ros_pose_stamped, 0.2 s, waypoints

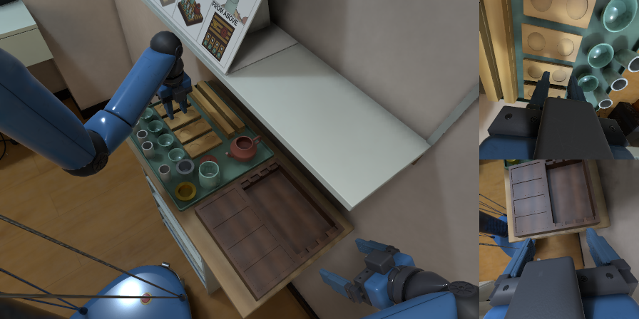R 595 -60 165, -22 60 -77, 94 35 0, 94. L 340 500 75, -1 0 -100, -94 -35 1, 34. Base. Camera 314 -169 778, 19 53 -83, 96 -27 5
right_pose: {position: {x: 0.5953, y: -0.0599, z: 0.1647}, orientation: {x: -0.533, y: -0.774, z: -0.197, w: 0.281}}
right_gripper: {position: 0.0940}
left_pose: {position: {x: 0.3397, y: 0.4996, z: 0.0754}, orientation: {x: 0.823, y: -0.568, z: -0.003, w: 0.004}}
left_gripper: {position: 0.0340}
base: {forward: 0.0000, left: 0.0000, turn_left: 0.000}

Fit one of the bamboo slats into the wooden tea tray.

right_pose: {position: {x: 0.5954, y: -0.0599, z: 0.1646}, orientation: {x: -0.533, y: -0.774, z: -0.197, w: 0.281}}
left_pose: {position: {x: 0.3739, y: 0.5088, z: 0.0717}, orientation: {x: 0.823, y: -0.568, z: 0.000, w: 0.003}}
left_gripper: {position: 0.0430}
